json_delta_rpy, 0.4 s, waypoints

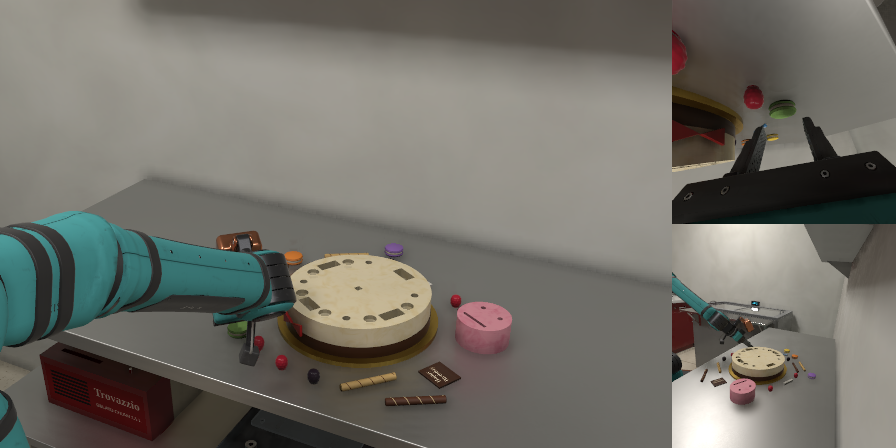R 584 111 843, 56 50 -66, -67 74 0, 51. Camera -293 -430 1489, 83 35 -43, 39 -92 1

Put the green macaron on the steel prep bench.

{"arm": {"position": {"x": 15.7, "y": -42.3, "z": 99.6}, "rotation": {"roll": -13.0, "pitch": 14.3, "yaw": -18.9}}}
